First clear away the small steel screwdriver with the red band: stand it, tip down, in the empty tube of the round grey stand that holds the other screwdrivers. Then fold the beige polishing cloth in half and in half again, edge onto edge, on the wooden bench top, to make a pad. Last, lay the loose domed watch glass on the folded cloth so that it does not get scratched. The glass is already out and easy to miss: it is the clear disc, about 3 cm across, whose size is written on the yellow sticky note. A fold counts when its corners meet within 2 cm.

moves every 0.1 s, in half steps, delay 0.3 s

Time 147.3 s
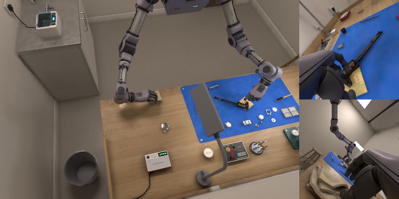C561 R509783404568573500572433519029t515525624i522569625m505569626r487569622l467570610e467739471 L670785410499600499567502575022t515480608i523428609m505456574r489460566l473462559e648737496

R511500501
R511502501
R510502503
hold
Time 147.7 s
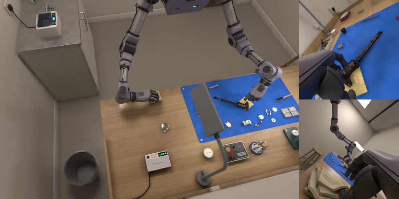C561 R511783405568573500572433519029t515525624i522569625m505569626r487569622l467570610e467740473 L670785410499600499567502575022t515480608i523428609m505456574r489460566l473462559e648737496

hold
hold
R498502499t500502500i500498500m500498500r500497500l501497500
R498504499t500505500i499495500m500494500r501494500l501494500
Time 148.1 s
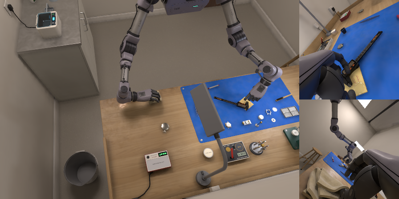C561 R512783405568573500572433519029t515525624i522569626m505569626r487569622l467570610e468741473 L670785410499600499567502575022t515480608i523428609m505456574r489460566l473462559e648737496

R498506499t500505500i499495500
Rt500505500i499494500m500494500r501494499l501494500
R500504500t500504500i499494500m500494500r501494499l501493500
R500504500t500504500i499494500m500494500r501494500l501494500
R498504499t500505500i499494500m500494500r500495500l501493499
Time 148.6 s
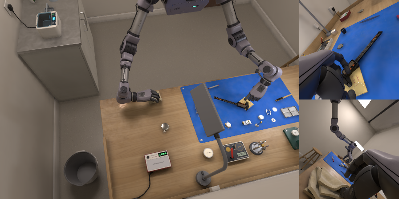C561 R512784405568573500572433519021t515529624i522565626m505564626r488564622l468565610e468740473 L670785410499600499567502575022t515480608i523428609m505456574r489460566l473462559e648737496

Rt500505500i499494500m500494500r500495500l501493499
R500502500t500505500i499494500m500494500r500495500l501494500
Rt500505500i499493500m500494500r500495500l501496500
Rt500505500i499493499m500494500r500495500l501496500
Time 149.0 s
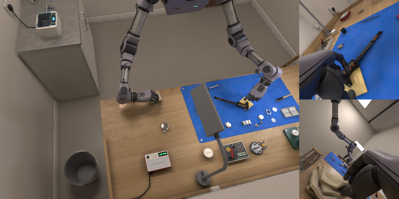C561 R512785405568573500572433519009t515533625i521558626m505557626r488557622l470558610e469740472 L670785410499600499567502575022t515480608i523428609m505456574r489460566l473462559e648737496

Rt500506499i499493498m500494499r500495500l501496500
Rt500506499i500496499m500497499r500496500
Rt501513496i499492497m500495497r500497500
Rt502521492i499488495m500493496
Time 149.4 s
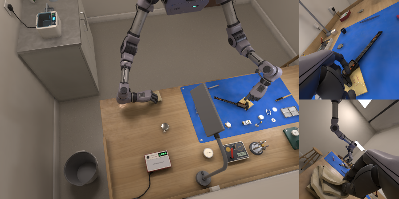C561 R512785405568573500572433519000t515536625i521552626m505551627r489551622l471551609e469740472 L670785410499600499567502575022t515480608i523428609m505456574r489460566l473462559e648737496

Rt503527489i499485494m500491495
hold
Ri499486494
hold
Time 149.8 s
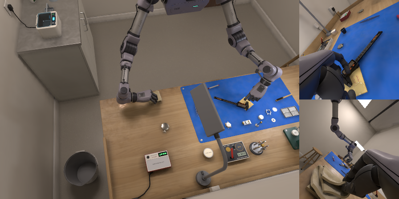C561 R512785405568573500572433519000t515537626i521551626m505550626r489547622l472548609e469740472 L670785410499600499567502575022t515480608i523428609m505456574r489460566l473462559e648737496

hold
R498494499500502500500
R499486502500506500500
R495484504500510500500
R493484505500514500500
R488488505500518500500
R485492506501518498500
